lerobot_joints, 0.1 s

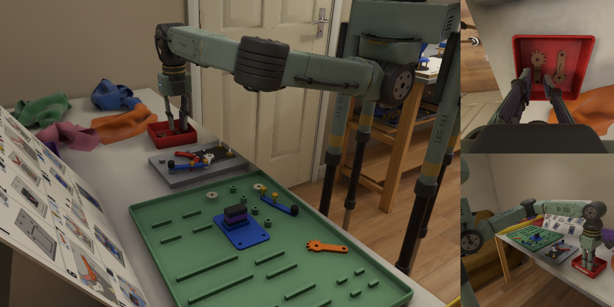R joints 16 102 90 93 78 90 6, 470 -482 41, 0 0 -100, 90 -43 0, 22. Torso joints 589. Camera 1118 265 436, -68 -57 -45, -64 76 1
{"j1.pos": 15.9, "j2.pos": 102.1, "j3.pos": 89.9, "j4.pos": 93.1, "j5.pos": 77.8, "j6.pos": 89.5, "j7.pos": 6.5, "grip.pos": 19, "t1.pos": 589.2}

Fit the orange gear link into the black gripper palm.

{"j1.pos": 14.1, "j2.pos": 104.5, "j3.pos": 87.9, "j4.pos": 93.8, "j5.pos": 75.3, "j6.pos": 91.2, "j7.pos": 2.7, "grip.pos": 23, "t1.pos": 589.2}
